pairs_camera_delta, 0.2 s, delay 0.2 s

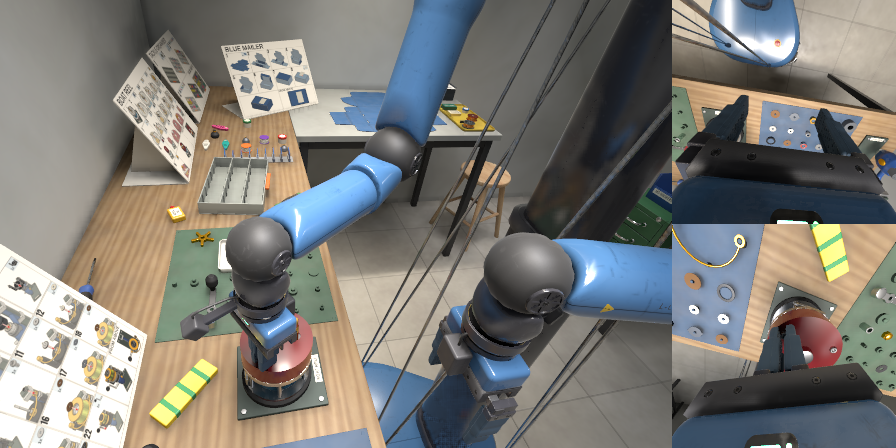R -111 204 562, -10 78 61, -68 -50 54, 9. L 159 221 480, -9 79 61, 21 61 -76, 94. Base. Camera 645, 9 -79 -61

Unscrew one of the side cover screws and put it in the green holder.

R: position x=+0 y=+0 z=+0 rotation rx=+0.0 ry=-0.4 rz=-0.5 grip=+14 | L: position x=+0 y=+0 z=+0 | base forward=+0 left=+0 turn_left=+0.0
